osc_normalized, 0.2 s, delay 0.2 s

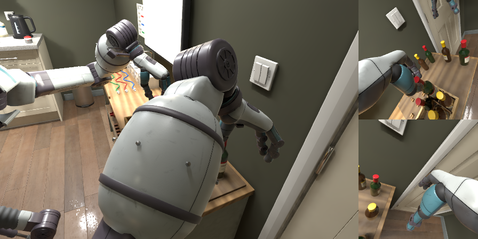R 852 -172 1069, 0 0 -100, 100 0 0, 119, tips 21 -13 152, 30 130 154, 6 130 155. L 679 201 1043, 4 -1 -100, -94 34 -4, 14, tips 21 -38 153, 30 -75 154, 6 -71 154. Base. Camera 637 -504 1397, 16 83 -54, 99 -17 4

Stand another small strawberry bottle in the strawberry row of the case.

[0.000, 0.000, 0.000, 0.000, 0.000, 0.000, -1.00, 0.000, 0.000, 0.000, 0.000, 0.000, 0.000, 0.000, 0.000, 0.000, 0.003, -0.002, -0.152, 0.000, 0.000, 0.000, 0.99, 0.000, 0.000, 0.000, 0.000, 0.000, 0.000, 0.000, 0.000, 0.000, 0.000, 0.000, 0.000]
